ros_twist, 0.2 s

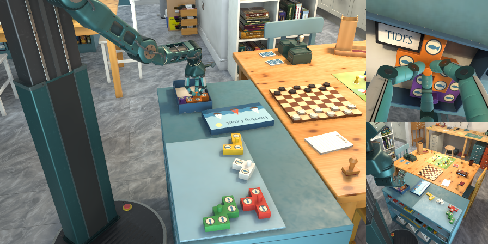R 108 554 50, 2 1 -100, 50 -86 0, 9, tips 0 -12 152, 12 7 152, -11 6 151. Base. Camera 972 -588 773, -55 65 -52, 78 62 -5

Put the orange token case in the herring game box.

twist: {linear: {x: 0.002, y: -0.002, z: -0.029}, angular: {x: 0.00, y: 0.00, z: 0.00}}
gripper: {position: 0.019}
thumb: {thumb_x: 0.000, thumb_y: 0.000, thumb_z: 0.000}
index: {index_x: 0.000, index_y: 0.000, index_z: 0.000}
middle: {middle_x: 0.000, middle_y: 0.000, middle_z: 0.000}
cmd_vel: {linear: {x: 0.000, y: 0.000}, angular: {z: 0.00}}
